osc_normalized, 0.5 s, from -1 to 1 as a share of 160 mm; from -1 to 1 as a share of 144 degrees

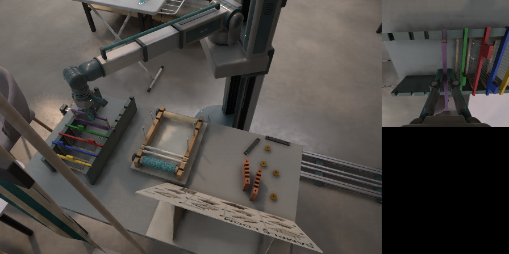R 753 356 169, 1 0 -100, 52 86 0, 7. Base. Camera 491 1188 1109, -13 -58 -81, -97 22 -1

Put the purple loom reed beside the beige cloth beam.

[-0.124, 0.023, 0.446, 0.000, 0.000, 0.000, 1.00, 0.000, 0.000, 0.000]
